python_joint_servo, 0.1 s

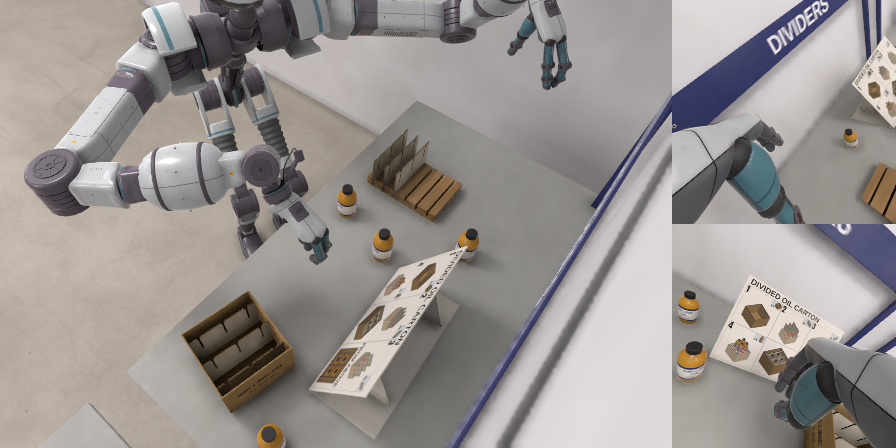R joints 121 48 -85 119 57 -72 61, 732 -86 197, 7 3 -100, 97 25 7, 12, tips 22 42 153, 34 74 154, 9 74 154. L joints 90 70 -9 100 73 -106 13, 633 576 440, 0 0 -100, -100 0 0, 119, tips 21 14 152, 30 -130 154, 6 -130 154. Torso joints 374. Base. Camera 1317 -330 1213, -51 27 -82, 46 89 1
right.servo_j([2.110, 0.840, -1.481, 2.070, 0.995, -1.249, 1.061])
right.gripper.move(0.012)
right.move_thumb(0.022, 0.042, 0.153)
right.move_index(0.034, 0.074, 0.154)
right.move_middle(0.009, 0.074, 0.154)
left.servo_j([1.566, 1.218, -0.150, 1.746, 1.277, -1.855, 0.225])
left.gripper.move(0.119)
left.move_thumb(0.021, 0.014, 0.152)
left.move_index(0.030, -0.130, 0.154)
left.move_middle(0.006, -0.130, 0.154)
torso.move(0.374)
base.move(0.000, 0.000, 0.000)

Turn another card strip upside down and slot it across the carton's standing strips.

right.servo_j([2.120, 0.753, -1.486, 2.102, 0.983, -1.311, 1.146])
right.move_middle(0.009, 0.073, 0.154)
left.servo_j([1.570, 1.217, -0.150, 1.745, 1.277, -1.857, 0.224])
torso.move(0.373)
